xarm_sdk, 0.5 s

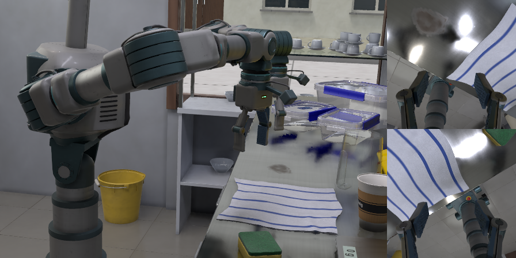R 468 -113 177, -1 0 -100, -54 -84 1, 71. L 496 198 156, 0 0 -100, 52 -85 0, 71. Base. Camera 565 -1333 501, -18 96 -24, 98 19 3
right.set_servo_cartesian([468.3, -112.9, 176.9, 179.7, 0.4, -32.4])
right.set_gripper_position(628)
left.set_servo_cartesian([496.4, 198.3, 155.6, -179.8, 0.2, 31.4])
left.set_gripper_position(625)
base.move(0.0, 0.0, 0.0)

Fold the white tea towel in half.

right.set_servo_cartesian([487.7, -112.4, 134.9, 180.1, 0.1, -53.6])
right.set_gripper_position(533)
left.set_servo_cartesian([507.7, 176.0, 122.8, -180.1, 0.3, 51.9])
left.set_gripper_position(539)
